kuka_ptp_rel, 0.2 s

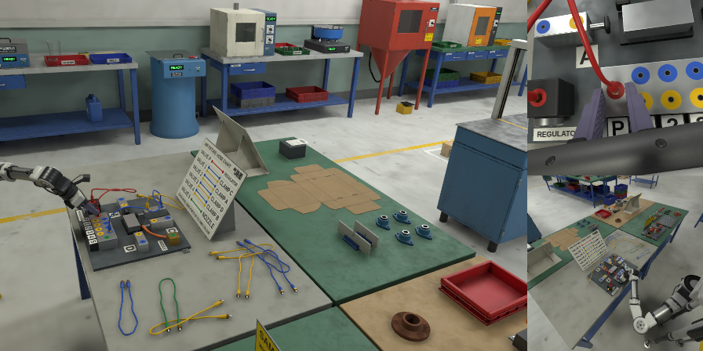R joints -82 74 92 129 -43 -80 -62, 727 135 82, 60 16 -79, 26 -97 0, 25. Torso joints 631. Base. Camera 759 -1545 1003, 34 84 -43, 93 -35 5

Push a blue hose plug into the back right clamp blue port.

PTP_REL {A1 -0.85, A2 1.37, A3 -2.35, A4 2.85, A5 -2.63, A6 -2.17, A7 -0.70}
